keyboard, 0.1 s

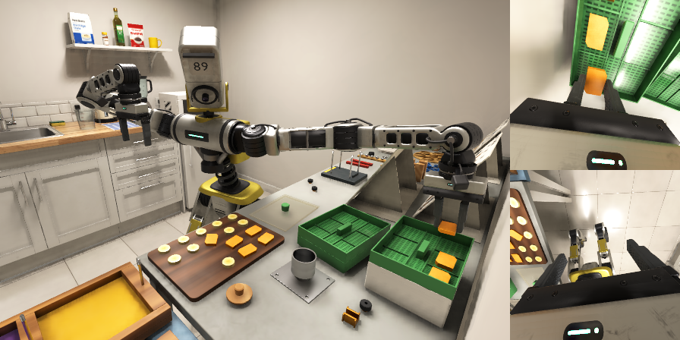R -400 224 896, 0 100 0, -83 0 55, 110. L 462 344 562, 7 99 -8, -72 10 69, 33. Base. Camera 486, 0 35 94, 100 0 0

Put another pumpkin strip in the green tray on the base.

L> d3 f1 s1 x4
